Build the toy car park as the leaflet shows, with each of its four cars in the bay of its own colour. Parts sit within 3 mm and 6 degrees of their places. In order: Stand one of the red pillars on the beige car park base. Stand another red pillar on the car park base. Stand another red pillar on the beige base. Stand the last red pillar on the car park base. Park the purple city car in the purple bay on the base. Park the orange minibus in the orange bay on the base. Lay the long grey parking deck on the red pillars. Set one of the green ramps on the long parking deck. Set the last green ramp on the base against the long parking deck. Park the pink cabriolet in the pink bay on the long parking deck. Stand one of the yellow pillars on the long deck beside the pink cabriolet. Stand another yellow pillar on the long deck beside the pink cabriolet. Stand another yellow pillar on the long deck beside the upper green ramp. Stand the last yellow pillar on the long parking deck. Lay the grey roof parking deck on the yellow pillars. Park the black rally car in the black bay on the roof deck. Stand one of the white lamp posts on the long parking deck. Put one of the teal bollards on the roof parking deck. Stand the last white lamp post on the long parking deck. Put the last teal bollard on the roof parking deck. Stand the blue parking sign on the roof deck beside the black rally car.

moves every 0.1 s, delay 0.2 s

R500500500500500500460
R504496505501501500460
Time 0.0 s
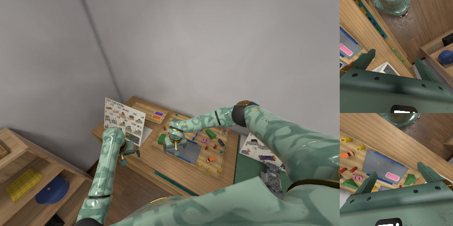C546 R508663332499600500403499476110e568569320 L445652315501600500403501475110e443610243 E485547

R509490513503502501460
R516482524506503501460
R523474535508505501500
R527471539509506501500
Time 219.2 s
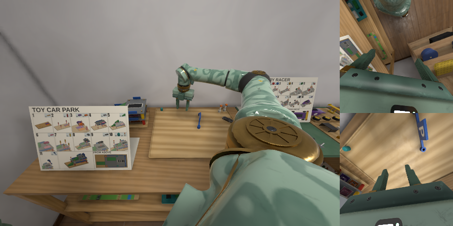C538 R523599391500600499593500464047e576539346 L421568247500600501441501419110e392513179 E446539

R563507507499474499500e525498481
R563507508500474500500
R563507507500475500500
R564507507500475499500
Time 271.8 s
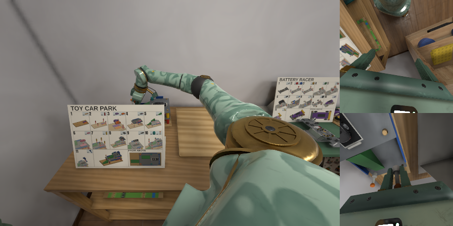C538 R447597389466594501495499400019e531547355 L421568247500600501441501419110e393512179 E446539

R494512499
R500504500
R501500500500500500500
hold
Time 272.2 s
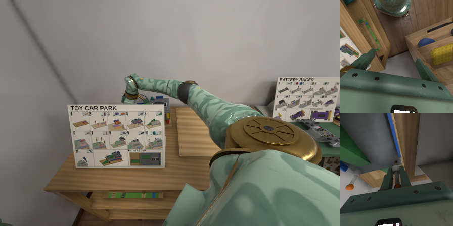C538 R437605386466594499503500400019e520550353 L421568247500600501441501419110e393512179 E446539

hold
R501500500
R501502499
R500504499
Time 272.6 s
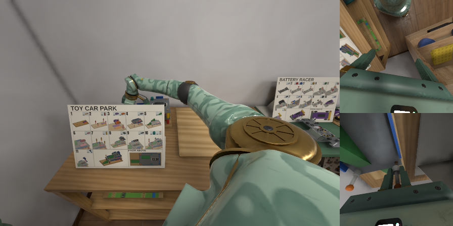C538 R437605386466594499503500400019e520551353 L421569247500600501441501419110e393513179 E446539

R500505499
R500505499
R501504499
R501503499
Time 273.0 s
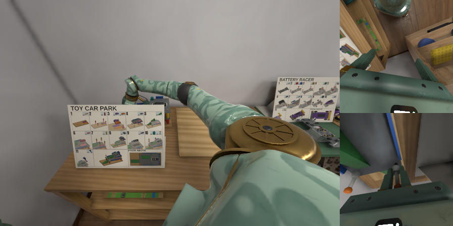C538 R437607386466594499503500400019e520551353 L421569247500600501441501419110e393512179 E446539

R501502500
R500502500
R500502500
R500503500
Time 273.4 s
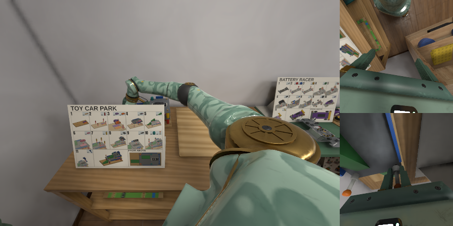C538 R437609386466594499503500400019e520552353 L421568247500600501441501419110e392513179 E446539

R500505500
R500500500
hold
R500500500
hold
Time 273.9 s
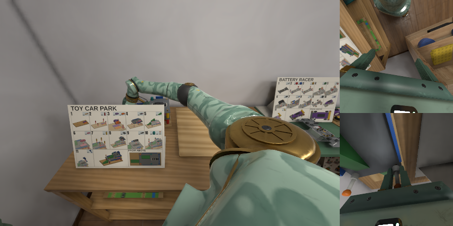C538 R437609386465594499503500400019e520552353 L421569247500600501441501419110e392513180 E446539

hold
hold
R500496499
R500492499
R501493499
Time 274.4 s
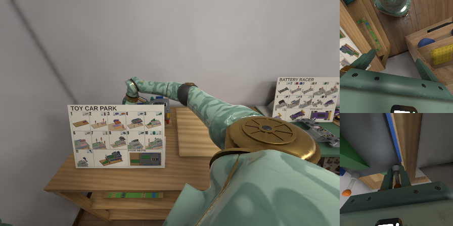C538 R437609386466594499503500400019e520552353 L421568247500600501441501419110e392513179 E446539

hold
R500499500
hold
hold
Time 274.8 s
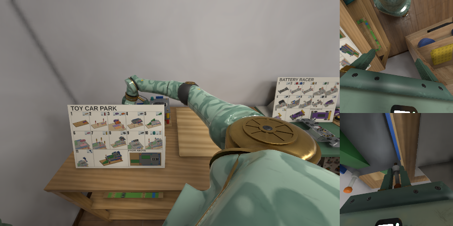C538 R437607385466594499503500400019e521551353 L421568247500600501441501419110e392513179 E446539

R500501500
R500503500
R500504500
R500503500
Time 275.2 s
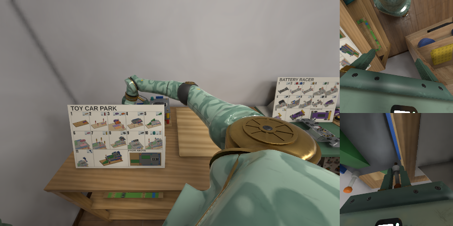C538 R437607386466594499503500400019e520551353 L421568247500600501441501419110e392513179 E446539

R500502500
R500501500
R500502499
R501503499
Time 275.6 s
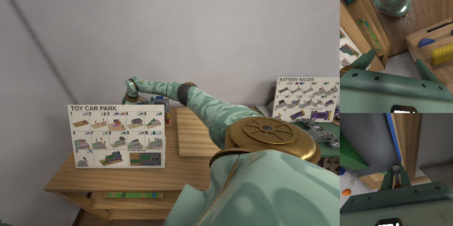C538 R437608386466594499503500400019e520552352 L421568247500600501441501419110e392513179 E446539

R501504500
R501504500
hold
R500500500
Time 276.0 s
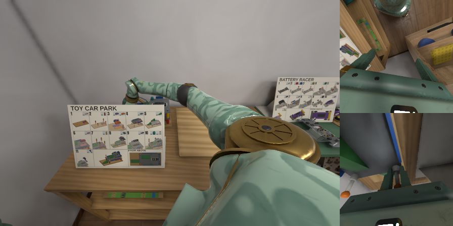C538 R437610386466594499503500400019e520553352 L421568247500600501441501419110e392513179 E446539

hold
hold
R500499499500500500510
R501499499500500500509
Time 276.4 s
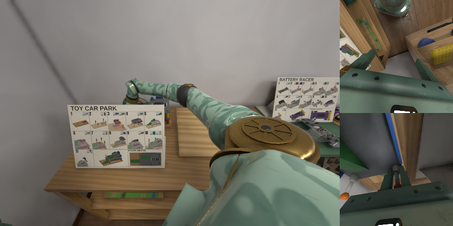C538 R437611386466594499503500400019e520553352 L421569247500600501441501419110e392513179 E446539

hold
hold
R500498500
R500488500
R501475500
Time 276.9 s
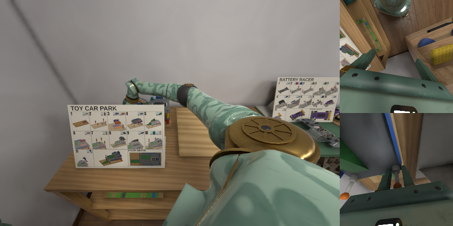C538 R437611386466594499503500400028e520553352 L421568247500600501441501419110e392513179 E446539

R505461500
R512454499500500500508
R531463499500500498500
R549478499500499497500
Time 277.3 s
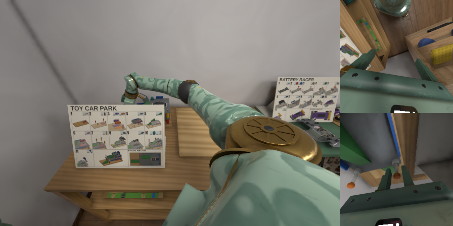C538 R438601386466594499503500400028e522549353 L421569247500600501441501419110e393512179 E446539

R560491499500499496500
R563497498499499496500
R562500498499499496500
R562501499499499496500
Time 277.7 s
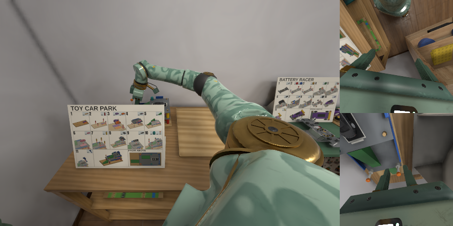C538 R456590385469595500503501400036e539543356 L421569247500600501441501419110e392513179 E446539

R562503501499499496500
R563505502499499496500
R563506502500499495500
R562506502500500495500
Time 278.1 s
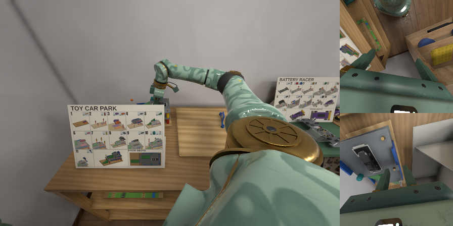C538 R482590385474596499504501400036e561541352 L421569247500600501441501419110e392513179 E446539

R559507502499500496500
R555507502499499496500
R543505502
R529503501500500498500
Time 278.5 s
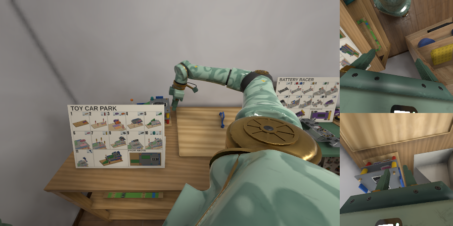C538 R508593387479598499505500400036e579538345 L421568247500600501441501419110e392513179 E446539

R515502501500500498500
hold
hold
hold
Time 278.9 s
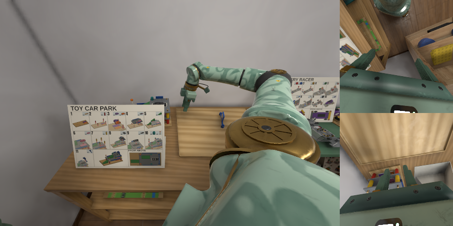C538 R522595387482598499505500400036e586536340 L421568247500600501441501419110e392513179 E446539

B500500499
B500500489
B500499472
B500498457
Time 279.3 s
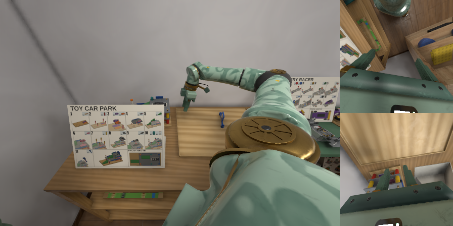C538 R522595387483598499505500400036e586536340 L421568247500600501441501419110e393513179 E446539

B500498447
B500498445
B500498452
B500498466
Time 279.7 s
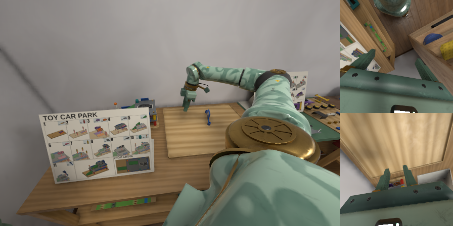C538 R522595387483598499505500400036e583536341 L421568247500600501441501419110e393513176 E446539

R500499499 B500499484
hold
hold
hold
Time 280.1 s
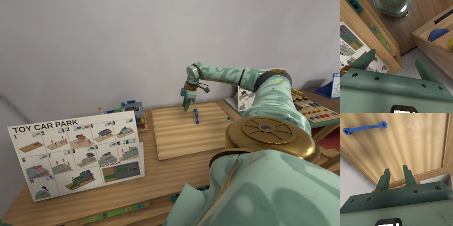C538 R522595387482598499505500400036e586536340 L421568247500600500441500419110e392512179 E446539

hold
R511502501
R524504503500500499500
R539506505500500497500
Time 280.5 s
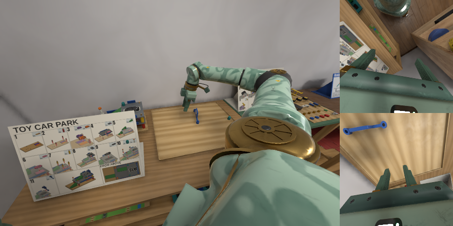C538 R522595387483598499506500400036e586536340 L421568247500600501441501419110e392512179 E446539

R550508507500499497500
R556509508500499497500
R558509509500500496500
R558510510500500496500
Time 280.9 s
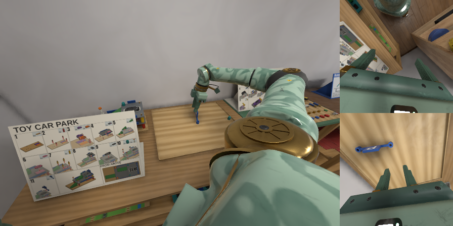C538 R540598390486599499506500400036e592533335 L421568247500600501441501419110e392513179 E446539

R558510510500500496500e509500490
R558509511501500496500
R557509511501499496500
R557510512500499496500
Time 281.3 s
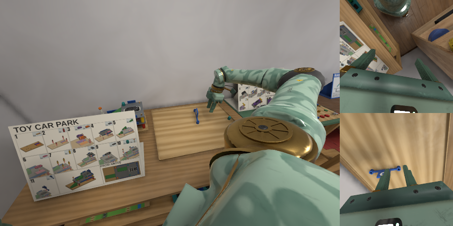C538 R566603395491600499506500400036e596532330 L421568247500600501441501419110e392513179 E446539

R557509512500500496500
R555509513501500496500
R550508512501500496500
R538506509
